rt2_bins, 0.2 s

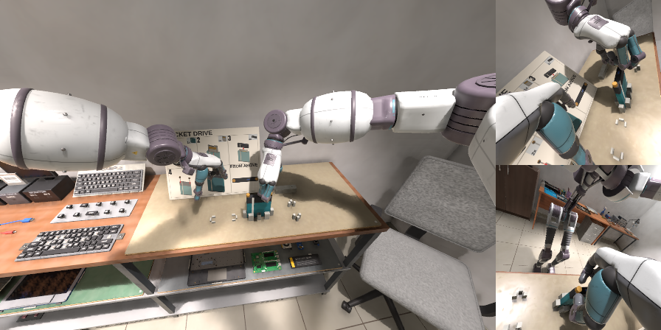R 588 -207 133, 0 -1 -100, -77 64 0, 13, tips 24 35 133, 26 82 135, 9 55 89. L 676 -10 145, 0 0 -100, -60 80 0, 85, tips 21 14 152, 22 -128 153, 9 -54 93. Camera 204 -23 587, 77 -21 -61, -26 -97 0

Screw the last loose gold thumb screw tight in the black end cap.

0 128 128 130 128 128 128 227 128 128 128 128 128 128 128 127 129 128 128 128 128 128 128 74 128 128 128 128 128 128 128 128 128
